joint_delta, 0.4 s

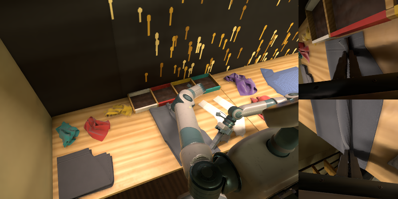R joints 52 54 -88 129 88 -49 59, 328 -86 30, -27 65 -71, -5 -75 -66, 4. L joints 80 -16 -120 44 70 -94 59, 714 9 33, 25 65 -72, -4 -74 -67, 7. Torso joints 736. Base. Camera -64 490 1097, 63 -25 -73, -38 -93 -1

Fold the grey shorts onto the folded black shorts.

R500498500501498500504498 L499500500498500501498501
